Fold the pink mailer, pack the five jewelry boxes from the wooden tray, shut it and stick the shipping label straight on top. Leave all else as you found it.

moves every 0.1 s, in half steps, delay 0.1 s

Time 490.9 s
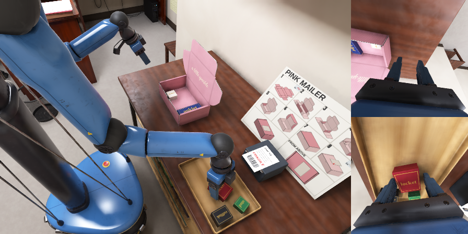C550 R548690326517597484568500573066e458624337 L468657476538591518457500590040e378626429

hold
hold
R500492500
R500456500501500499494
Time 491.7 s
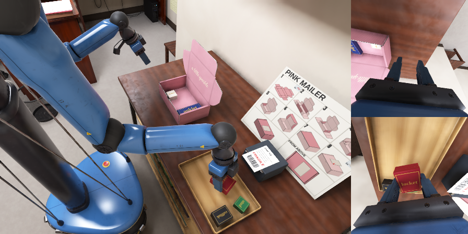C550 R547675332519597485563499577055e455624338 L468657476538591519457499590040e378626429

R472476631500462503500
R471484638500460503500
R473486639501460501500
R471488638501460501500
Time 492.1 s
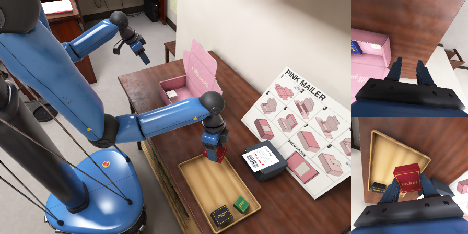C550 R541669360522597490540501592055e452625343 L468657476538591519457500590040e378626430

R473488636503460500500
R473490636503458500500
R471490638501458501500
R468492638500458500500
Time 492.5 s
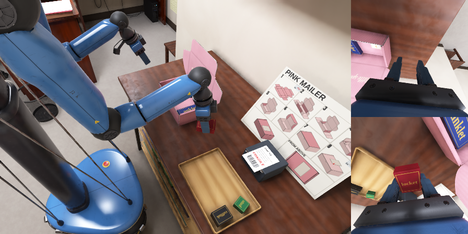C550 R535667389524597497510500600055e454623351 L468657476538591519457499590040e378626429

R466496638500458500500
R464500637501458501500
R463504635503460500500
R464504625503462500500
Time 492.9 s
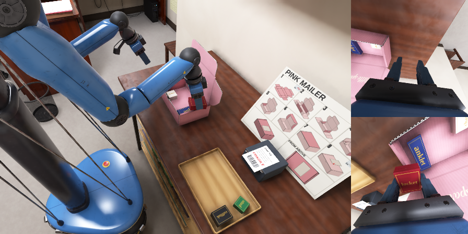C550 R528666419523597504479501598055e458620362 L468657476538591519457499590040e378626429

R467502610501466501500
R479500575501476501500
R490500542500486500500
R494500516
